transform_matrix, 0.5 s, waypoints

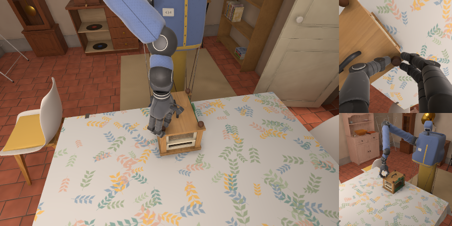R 828 -178 200, 0 -1 -100, 74 -67 0, 23, tips 0 -24 176, 15 21 177, -15 22 177. Base. Camera 1288 -224 785, -67 11 -73, 16 99 0
matrix: 0.668 0.744 0.001 0.828 0.744 -0.668 -0.006 -0.178 -0.004 0.004 -1.000 0.200; gripper: 0.023; thumb: 0.000 -0.024 0.176; index: 0.015 0.021 0.177; middle: -0.015 0.022 0.177
base: 0.000 0.000 0.000

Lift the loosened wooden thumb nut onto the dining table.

matrix: 0.932 0.362 -0.001 0.828 0.362 -0.932 -0.004 -0.178 -0.003 0.003 -1.000 0.200; gripper: 0.032; thumb: 0.000 -0.028 0.177; index: 0.015 0.026 0.178; middle: -0.015 0.027 0.178
